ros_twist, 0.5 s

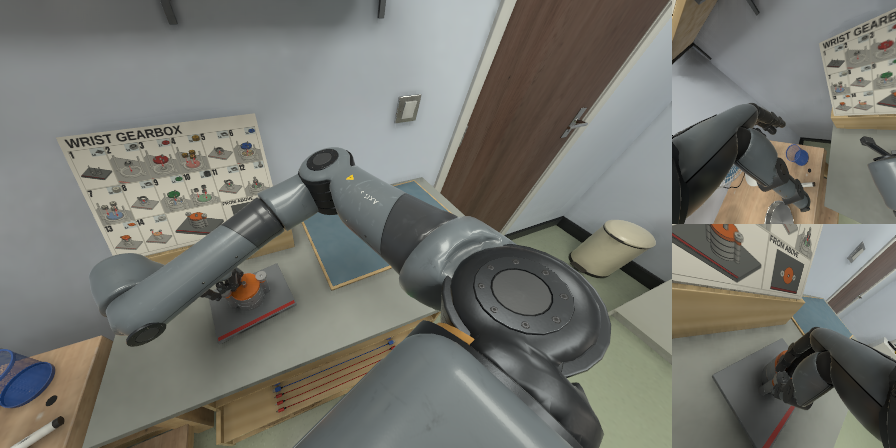R 503 -15 94, 1 -1 -100, 25 -97 1, 17, tips 15 29 123, 25 61 125, 6 63 124, -14 42 56. L 481 219 431, 0 0 -100, -92 -40 0, 96, tips 17 13 122, 29 -106 123, 6 -107 125, -18 -107 121. Base. Head -38 45. Camera 115 -49 599, 55 -44 -71, -62 -78 0

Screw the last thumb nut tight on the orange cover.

right_twist: {linear: {x: 0.000, y: 0.000, z: 0.000}, angular: {x: 0.00, y: 0.00, z: 0.00}}
right_gripper: {position: 0.019}
right_thumb: {thumb_x: -0.008, thumb_y: -0.048, thumb_z: 0.016}
right_index: {index_x: 0.002, index_y: 0.026, index_z: 0.008}
right_middle: {middle_x: 0.000, middle_y: 0.028, middle_z: 0.010}
right_ring: {ring_x: 0.000, ring_y: 0.000, ring_z: 0.000}
left_twist: {linear: {x: 0.000, y: 0.000, z: 0.000}, angular: {x: 0.00, y: 0.00, z: 0.00}}
left_gripper: {position: 0.096}
left_thumb: {thumb_x: 0.000, thumb_y: 0.000, thumb_z: 0.000}
left_index: {index_x: 0.000, index_y: 0.000, index_z: 0.000}
left_middle: {middle_x: 0.000, middle_y: 0.000, middle_z: 0.000}
left_ring: {ring_x: 0.000, ring_y: 0.000, ring_z: 0.000}
cmd_vel: {linear: {x: 0.000, y: 0.000}, angular: {z: 0.000}}
head: {pan: 0.00, tilt: 0.00}
